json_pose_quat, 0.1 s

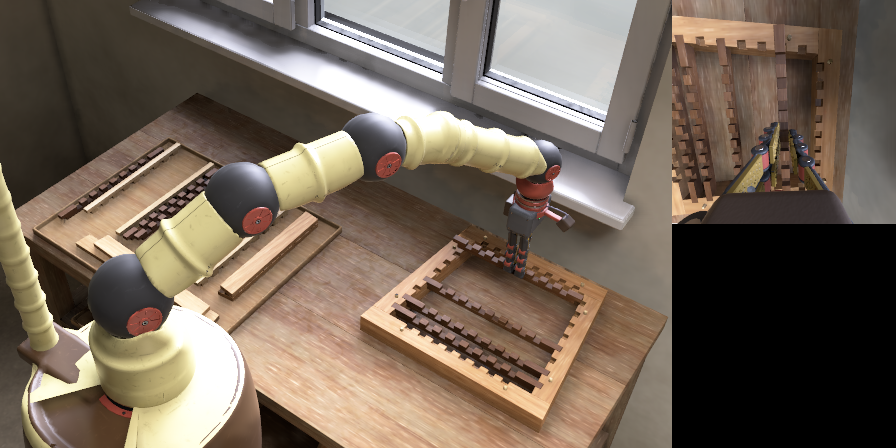R 758 -342 103, 0 0 -100, 100 -1 0, 13. Base. Camera -485 -761 1388, 59 43 -68, 58 -81 0
{"arm": {"position": [0.758, -0.342, 0.103], "rotation": [0.002, -0.711, -0.703, 0.000], "gripper": 0.013}, "base": [0.000, 0.000, 0.000]}

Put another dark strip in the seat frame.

{"arm": {"position": [0.759, -0.345, 0.086], "rotation": [-0.003, -0.713, -0.701, 0.002], "gripper": 0.009}}
